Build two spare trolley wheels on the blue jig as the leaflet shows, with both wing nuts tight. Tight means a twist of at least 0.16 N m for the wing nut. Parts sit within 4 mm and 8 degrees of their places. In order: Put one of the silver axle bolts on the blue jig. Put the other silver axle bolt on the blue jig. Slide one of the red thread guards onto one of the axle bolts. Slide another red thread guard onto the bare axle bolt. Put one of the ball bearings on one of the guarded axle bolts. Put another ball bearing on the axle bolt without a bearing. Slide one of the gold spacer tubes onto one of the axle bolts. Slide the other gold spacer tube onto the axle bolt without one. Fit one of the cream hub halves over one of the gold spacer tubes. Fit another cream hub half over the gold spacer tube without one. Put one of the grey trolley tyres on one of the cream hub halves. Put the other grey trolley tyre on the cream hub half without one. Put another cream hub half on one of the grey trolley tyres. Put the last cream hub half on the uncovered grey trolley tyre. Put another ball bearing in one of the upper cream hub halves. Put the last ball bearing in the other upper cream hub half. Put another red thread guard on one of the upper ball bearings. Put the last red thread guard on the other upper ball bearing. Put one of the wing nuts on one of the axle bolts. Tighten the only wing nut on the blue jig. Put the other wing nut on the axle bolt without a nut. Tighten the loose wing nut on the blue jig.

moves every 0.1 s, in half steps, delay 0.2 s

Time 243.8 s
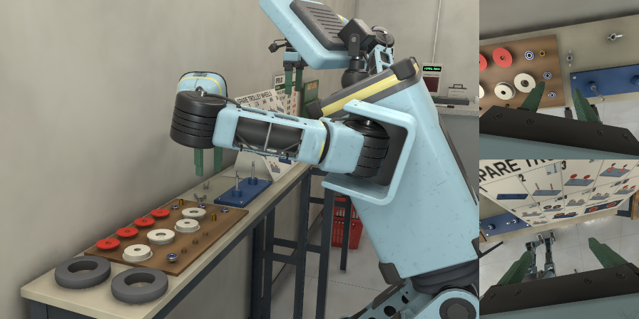C514 R546540633501600500538500593110e618499658 L480587543500600500568500574055e481538465

L421532431500478502500e511516453
L426530436500478500500e511510461
L442522450500484500500
L462514467500490502500
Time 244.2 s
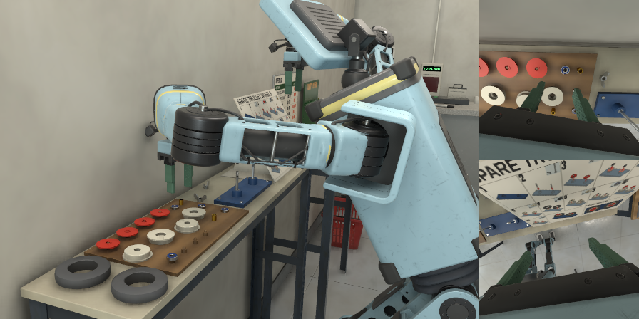C514 R546540633501600500538500593110e618499658 L463594528500600500555500584055e483543453

L483510484
L495502497
hold
hold
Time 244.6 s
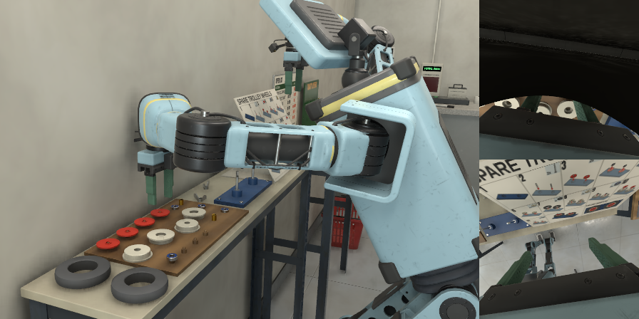C514 R546540633501600500538500593110e618499658 L454597520500600501547500588055e484545449

L500500500
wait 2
L500508500500498500500
L500518500
L500530500
L500536500
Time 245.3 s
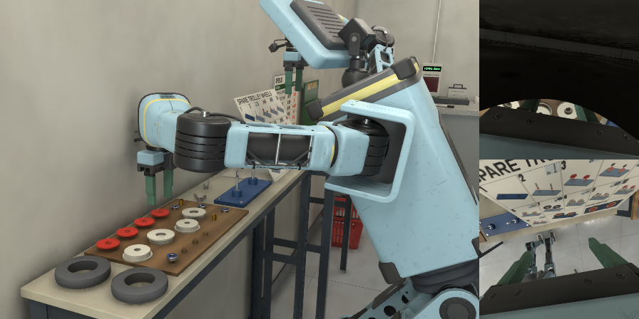C514 R546540634501600500538500593110e618499658 L454598520500600500547500588055e484545449

L500532500
L500522500
L500510500
hold
